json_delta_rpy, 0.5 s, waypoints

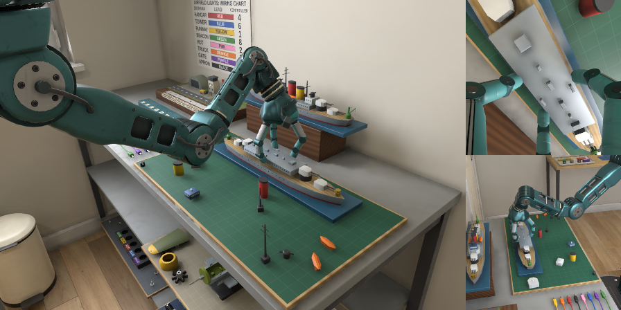R 609 89 72, -1 0 -100, -51 86 1, 69, tips 0 -40 152, 44 25 152, -33 19 151. Base. Camera 57 -527 491, 49 74 -46, 82 -57 -5

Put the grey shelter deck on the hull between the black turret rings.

{"arm": {"position": {"x": 1.6, "y": -1.1, "z": -2.0}, "rotation": {"roll": -0.1, "pitch": 0.5, "yaw": 0.0}, "grip": 0.37, "thumb": {"thumb_x": 0.0, "thumb_y": 4.8, "thumb_z": -1.0}, "index": {"index_x": -12.8, "index_y": -7.9, "index_z": -1.9}, "middle": {"middle_x": 7.1, "middle_y": -3.7, "middle_z": -1.8}}}
